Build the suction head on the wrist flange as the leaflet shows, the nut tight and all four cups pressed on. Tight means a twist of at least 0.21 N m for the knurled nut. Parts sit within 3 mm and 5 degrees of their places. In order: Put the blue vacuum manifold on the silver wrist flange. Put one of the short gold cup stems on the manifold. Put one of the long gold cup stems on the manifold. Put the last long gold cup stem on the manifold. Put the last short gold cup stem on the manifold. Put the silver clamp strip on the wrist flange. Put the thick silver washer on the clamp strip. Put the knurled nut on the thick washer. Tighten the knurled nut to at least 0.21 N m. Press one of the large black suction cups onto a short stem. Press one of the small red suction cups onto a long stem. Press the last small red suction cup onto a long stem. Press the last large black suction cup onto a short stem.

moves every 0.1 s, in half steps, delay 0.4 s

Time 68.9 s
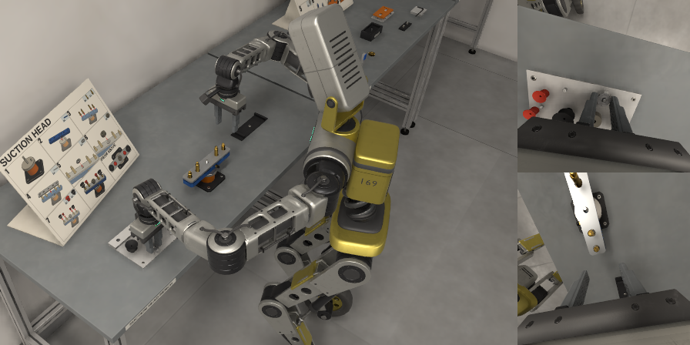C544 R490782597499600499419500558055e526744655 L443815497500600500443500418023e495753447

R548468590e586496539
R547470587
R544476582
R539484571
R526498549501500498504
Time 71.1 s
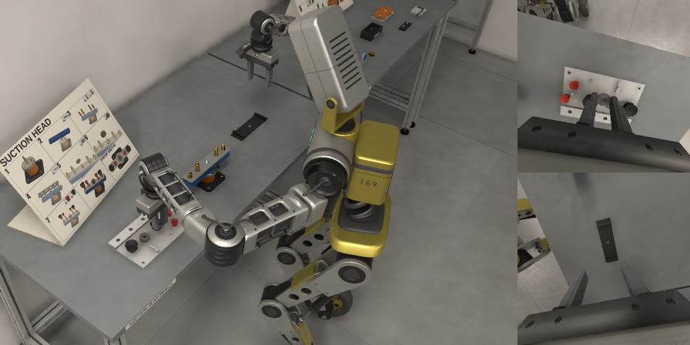C544 R513770639500600500419500558060e568744676 L448798507499600500443500418023e493748450

L538482600e469480572
L538482600e474478575
L539480596e479480579
L540480594e483484580
L539484596e488484583
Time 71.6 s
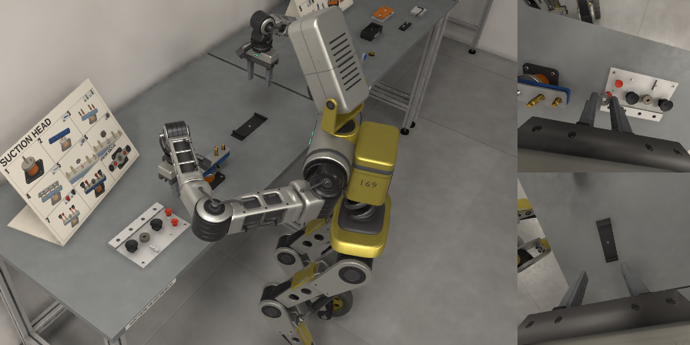C544 R513770639500600500419500558060e568744676 L459792532500600500443500418023e485744465

L535496593
L527518575
L519536551
L511542526
L504534508
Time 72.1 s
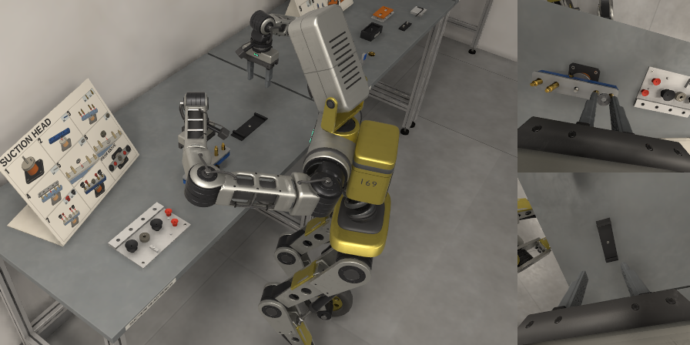C544 R513770639500600500419500558060e568744676 L470787558500600500443500418023e480738487

L498520499
L498510499
hold
hold
hold
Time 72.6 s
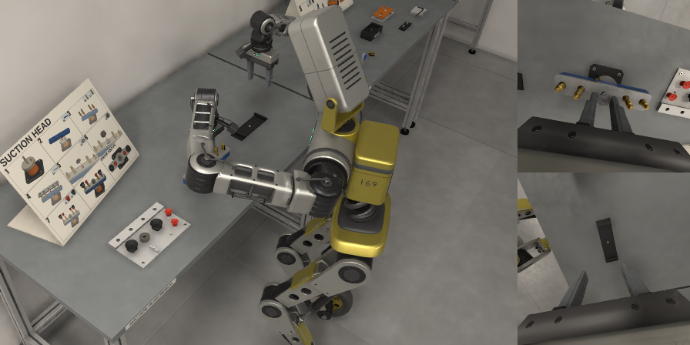C544 R513770639500600500419500558060e568744676 L475795570500600500443500418023e479742498

hold
L500502500
L500508500
L500512500
L502512501
L500512503
L502512501
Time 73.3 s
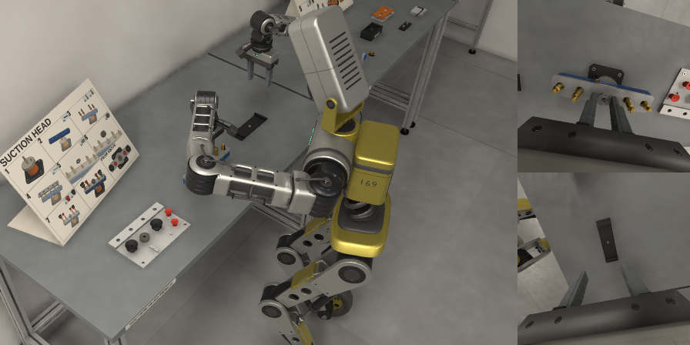C544 R513770639500600500419500558060e568744676 L475796570500600500443500418023e479743498

L503510502
L503506502
L503504502
hold
hold
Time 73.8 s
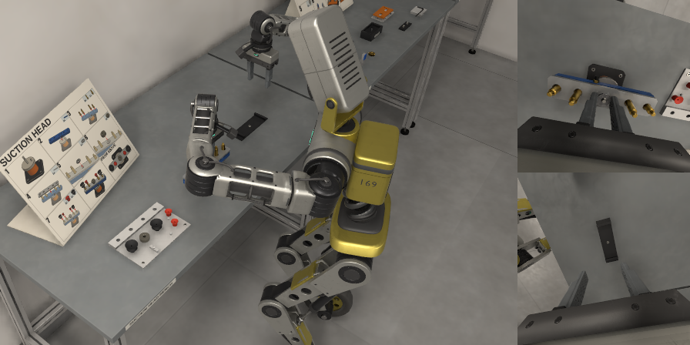C544 R513770639500600500419500558060e568744676 L475799570499600500443500418023e479744498

L503502502501502498514
L503502502500502500511
L503502502500500500500
hold
L500488500
L500460497
L492436487500504500500e506464489
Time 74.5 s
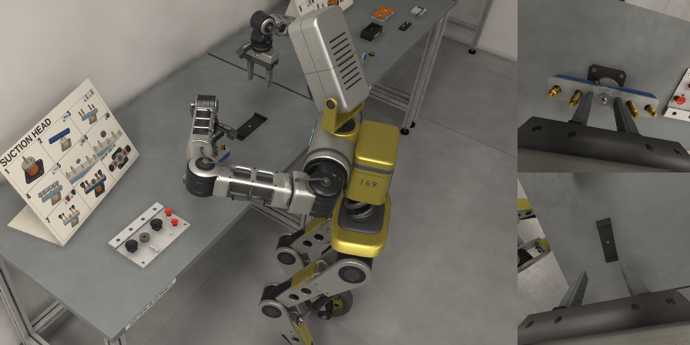C544 R513770639500600500419500558060e568744676 L475800571500600500442500418034e478745499

L481426469500510500500e507460473
L466438448500518500505
L453466428500524500500
L446492418498528499500
L447508416498530499500
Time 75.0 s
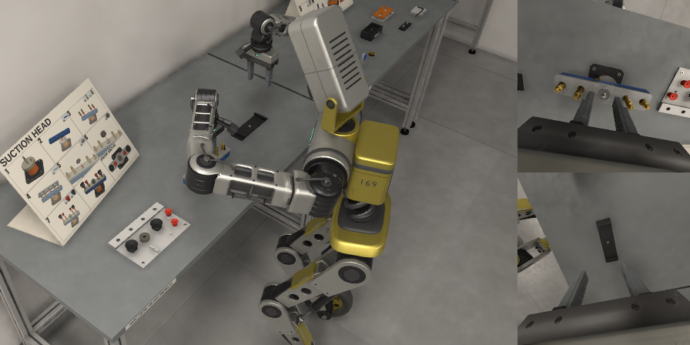C544 R513770639500600499419500558060e568744676 L475794570500600500442500418034e479741498

L450520416500530500500
L450528413500530500500e514518433
L448530412500530500500e516516437
L449526415499530502500
L452524417499530502504
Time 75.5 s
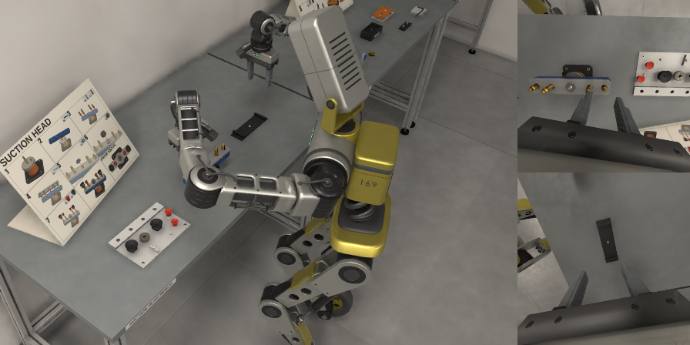C544 R513770639500600499419500558060e568744676 L464784553500600500427500432039e480740482

L452520417500530500500
L451522414500530500500
L451528414499528502500
L456534425499526502500e515512473
Re500496500 L464538441500520500500e510510483
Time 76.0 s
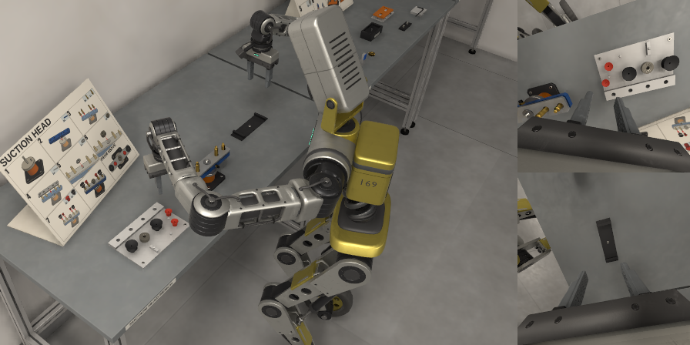C544 R513770639500600499419500558060e568744676 L449792528500600500410500457042e485745466

L476538462500512500500
L486534482499506502500
L495524494
hold
hold
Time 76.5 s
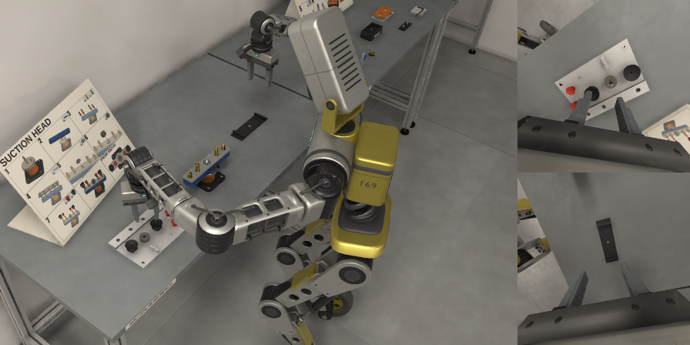C544 R513771639500600500419500558060e568744676 L437799509500600500402500479043e488749458

hold
L500512500
L503526500
L503536500
L502540501
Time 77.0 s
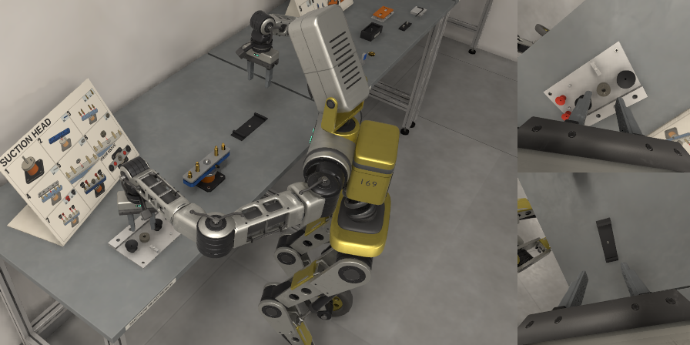C544 R513770639500600500419500558060e568744677 L435805505500600500402500483043e489751457

L502536501
L502528501
L500516500
L500510500
hold
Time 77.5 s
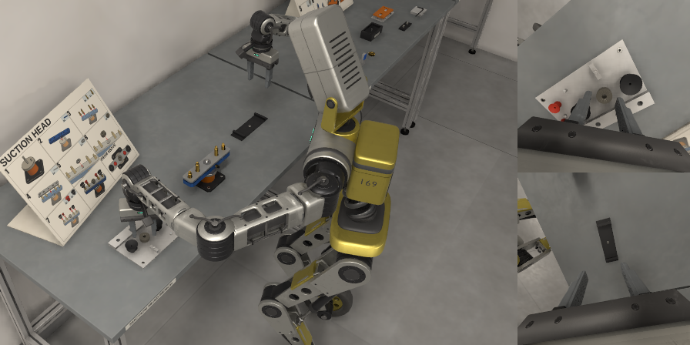C544 R513770639500600500419500558060e568744676 L435811505500600500402500483043e489754457

hold
L500500500500500500476
hold
hold
hold
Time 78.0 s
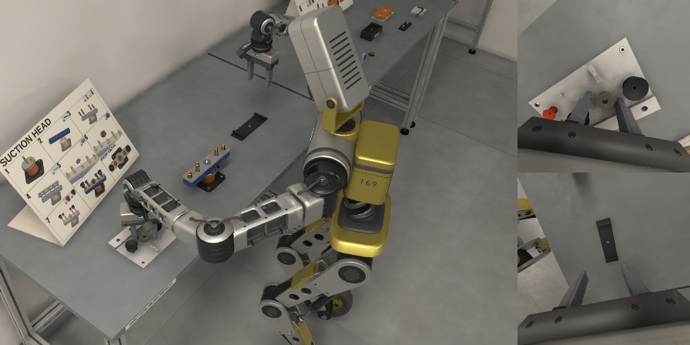C544 R513770639500600500419500558060e568744676 L435816505500600500402500483043e489756457

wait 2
L503468502500498500500
L506438509500492500500
L515434526500480500500e498470506
Re500500500 L525450541500468500500e493474512
L529464549500464500500e492482514
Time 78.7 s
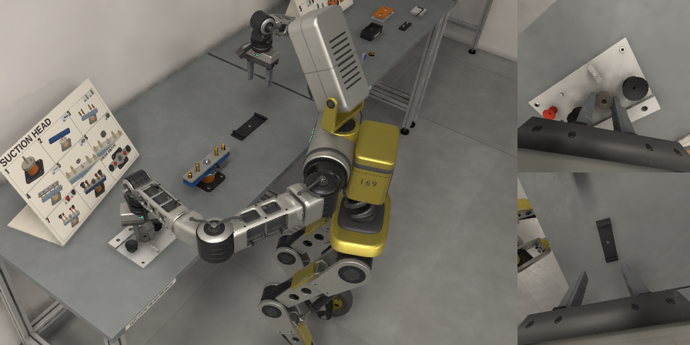C544 R513770639500600500419500558060e568744676 L435816505500600500402500483028e489756457

L530470550501462498500
L532480551501462498500
L532480551500462500500
L533480549500462500500
L532482551500464500500
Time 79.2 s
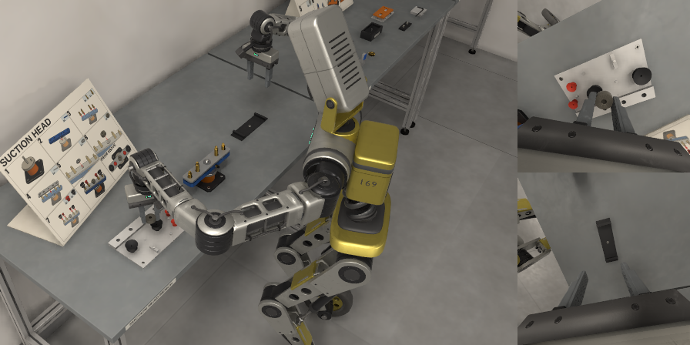C544 R513770639500600500419500558060e568743676 L440802513499600500407499463028e488750459

L531484553500464500500
L532486554501462498500e489486529
L532486554501462498500e489484532
L532486554500462500500
L531484553500462500500
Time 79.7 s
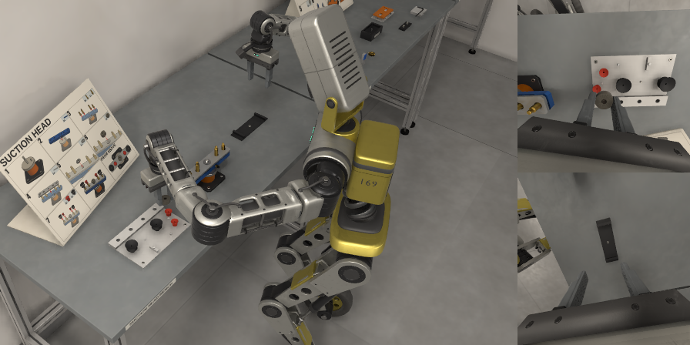C544 R513770639500600500419500558060e568744676 L449797527500600500426500433028e485748464

L526482552500462500500
L529482549500462500500
L530484547500462500500
L530486550503464500500
L528488553503464500500e496482542
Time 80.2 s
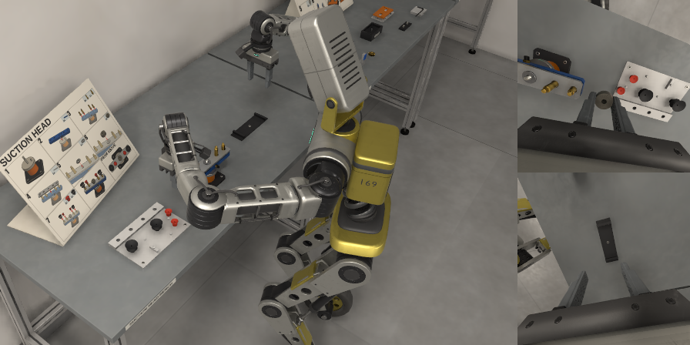C544 R513770639500600500419500558060e568744676 L457793540500600500451500413028e482744473

L526486552500462500500
L528486550500462500500
L531490553500462500500
L532496551500464500500
L527512545500470500500
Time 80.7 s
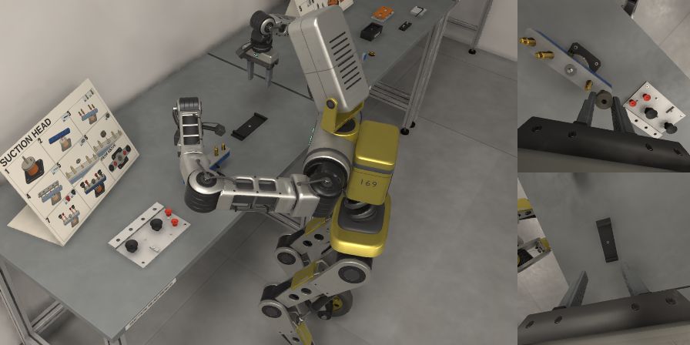C544 R513770639500600500419500558060e568744676 L465789553500600501483501401028e480741484

L519528531500476500500
L510538517501486498500
L502534507
L499522502
hold
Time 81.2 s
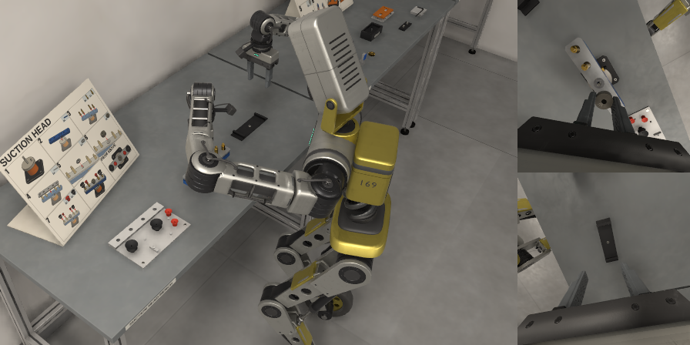C544 R513770639500600500419500558060e568744676 L473788568500600500520500402028e480738496

L499502502
hold
L500500500
hold
hold
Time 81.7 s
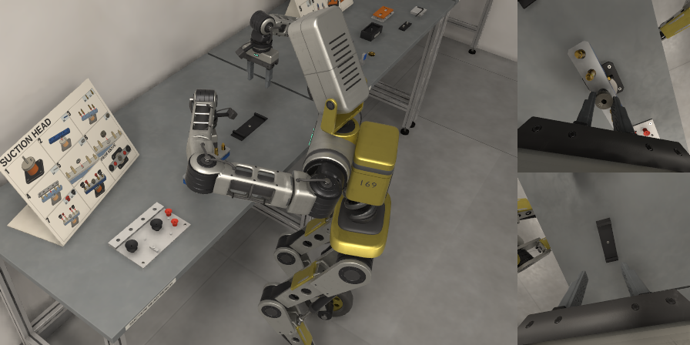C544 R513770639500600500419500558060e568744676 L475795570500600500526500403028e479741498

hold
L497500500
L497500500499500502500
L497504500
L497506500
L498508499
L500508500
hold
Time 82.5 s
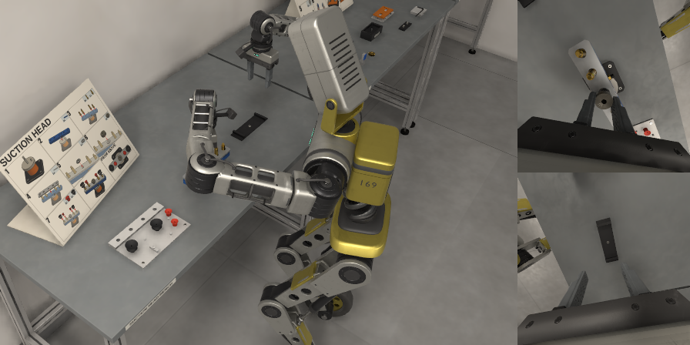C544 R513770639500600500419500558060e568744676 L474795570500600500526500403028e479741498

hold
hold
L500500503500542500500
L499500504501586498500e499502502
L500500503501604498500e498504499
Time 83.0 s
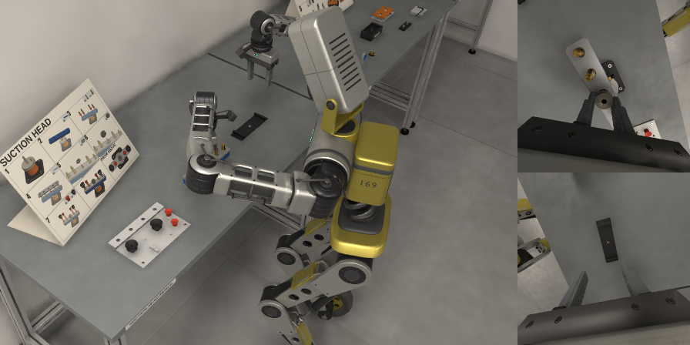C544 R513770639500600500419500558060e568744676 L474797570500600499526500403028e479742499

L500500503500606500500e498506499
L500500503500606500500e500508500
L502500501500604500500e500508500
L502500501500604500500e498508499
L502500501500606500500e498508499
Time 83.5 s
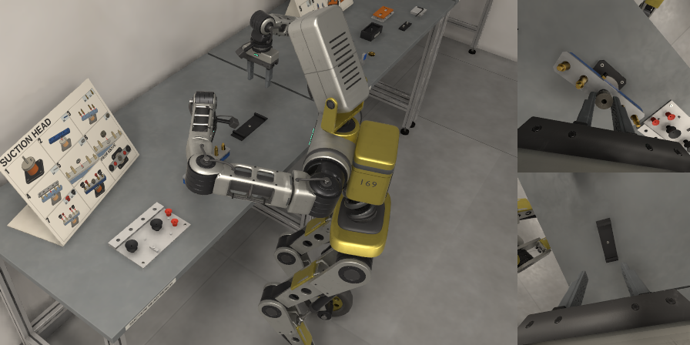C544 R513770639500600500419500558060e568744676 L474797570500600500477500403028e479743499

L502502501500606500500e500506497
L500502500500604500500e500506497
L500502500500604500500e500506497
L498502499500606500500e500508497
L498500499500606500500e500508497
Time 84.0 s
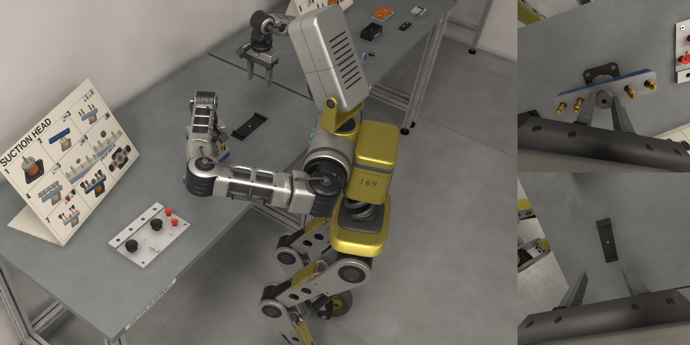C544 R513770639500600499419500558060e568744676 L474797571500600500410500456028e478745499

L498500499500604500500e500506497
L498500499500604500500e500504497
L496500499500604500500e499504502
L496500499500604500500e499504502
L496500499500604500500e500504500
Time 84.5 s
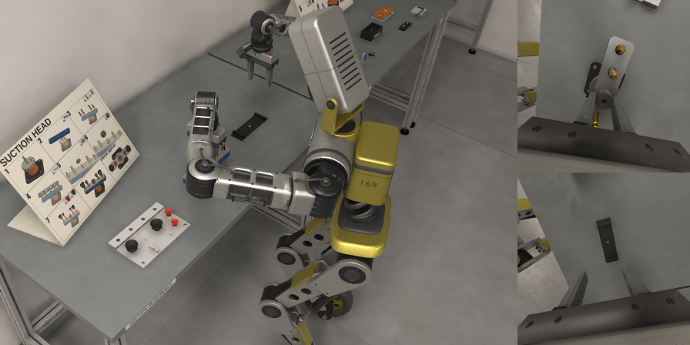C544 R513770639500600500419500558060e568744676 L475797571500600500419500558028e478747499

L496500499500606500500e500504500
L494500501500606500500e500504500
L496500502502604501500e500504500
L496500502502604501500e500504500
L498500503502604501500e500504500
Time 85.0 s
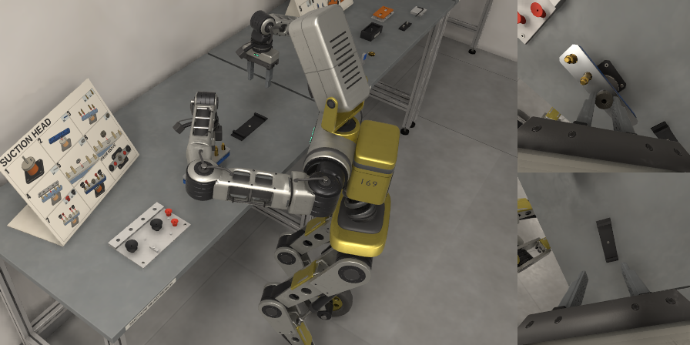C544 R513771639500600500419500558060e568744676 L475797570501600500502500600028e478748499

L498500503502598501500e500504500
L499500504502562501500e500502500
L499500504
L499500504502504501500
hold
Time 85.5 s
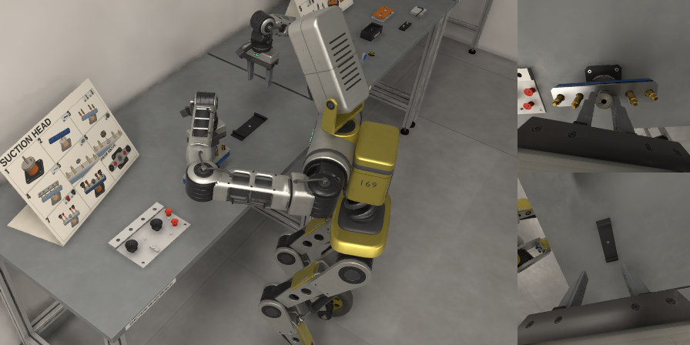C544 R513770639500600500419500558060e568744676 L475797570501600499578500562028e478749499

hold
L499500504502500501514
L499500504502500501508
hold
L500500500500498500500
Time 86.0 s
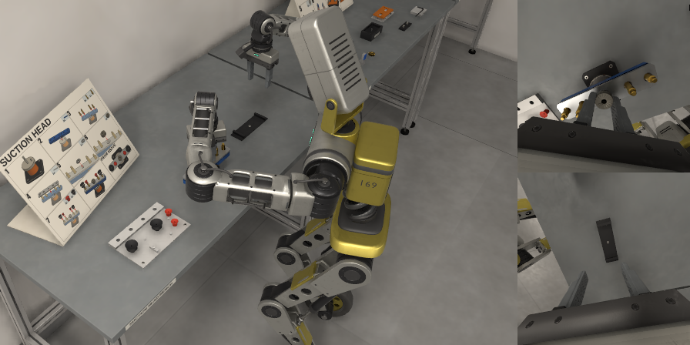C544 R513770639500600500419500558060e568744676 L475797570500600499596500529028e478749499

L500500500500492500500
L500500500500456500500
L502500501500418500500
L500500500500398500500
L500500500500396500500e501492496
